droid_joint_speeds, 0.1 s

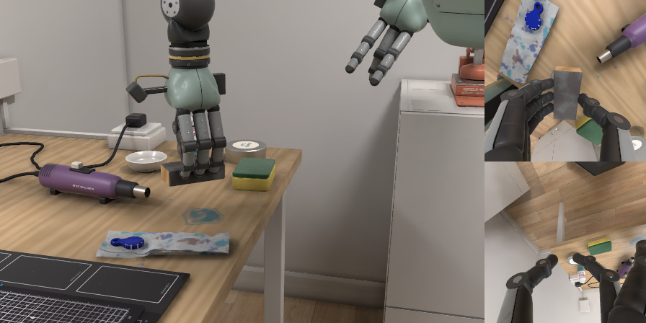R joints 108 39 -105 141 -70 -16 70, 418 -101 196, 33 18 -93, -50 87 -1, 23, tips 0 -21 145, 23 102 129, 0 19 147, -23 103 129. L joints 103 56 -121 124 -69 -5 -30, 412 274 90, 0 0 -100, 100 -10 0, 35, tips 0 28 145, 23 -25 146, 0 -25 146, -23 -24 147. Torso joints 706. Camera -371 639 366, 82 -48 -31, -50 -86 -1

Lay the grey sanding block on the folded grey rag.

[0.00, -0.01, 0.00, 0.00, 0.00, 0.00, 0.01, 0.82, 0.000, 0.000, 0.000, 0.000, 0.000, 0.000, 0.000, 0.000, 0.000, 0.000, 0.000, 0.000, 0.05, 0.29, -0.06, 0.33, -0.06, -0.14, -0.48, 0.84, 0.000, 0.000, 0.000, 0.000, 0.000, 0.000, 0.000, 0.000, 0.000, 0.000, 0.000, 0.000, 0.000]
